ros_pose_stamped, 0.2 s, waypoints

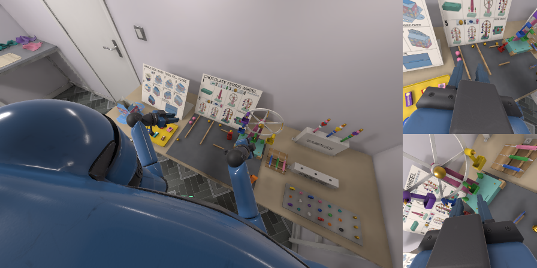R 524 -52 194, 80 -24 -55, -54 -66 -52, 34. L 483 393 218, 76 -38 -53, -45 -89 0, 33. Base. Camera 93 31 823, 49 24 -84, 44 -90 0
right_pose: {position: {x: 0.5243, y: -0.0519, z: 0.1941}, orientation: {x: -0.782, y: 0.401, z: -0.468, w: 0.089}}
right_gripper: {position: 0.0342}
left_pose: {position: {x: 0.4829, y: 0.3928, z: 0.2176}, orientation: {x: 0.851, y: -0.201, z: 0.472, w: 0.113}}
left_gripper: {position: 0.0326}
base: {forward: 0.0000, left: 0.0000, turn_left: 0.000}

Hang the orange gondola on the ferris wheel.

right_pose: {position: {x: 0.5069, y: -0.0662, z: 0.1869}, orientation: {x: -0.743, y: 0.474, z: -0.467, w: 0.076}}
left_pose: {position: {x: 0.4830, y: 0.3929, z: 0.2175}, orientation: {x: 0.851, y: -0.201, z: 0.472, w: 0.113}}
base: {forward: 0.0001, left: 0.0000, turn_left: 0.000}
